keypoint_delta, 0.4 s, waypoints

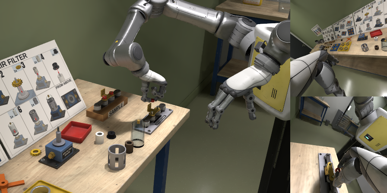R 64 651 1295, 0 100 1, 92 0 40, 4, tips 18 37 122, 19 66 123, 7 48 70, -11 45 62. L 250 469 863, 0 100 0, 94 0 35, 104, tips 9 10 133, 25 -112 135, 6 -113 135, -11 -113 131. Base. Camera 745, 2 44 90, 100 -6 0

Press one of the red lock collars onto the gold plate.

R502528493503500500495500495t501504498i501496498m500500500r500500500 L500500500500500500500500500 B500500500
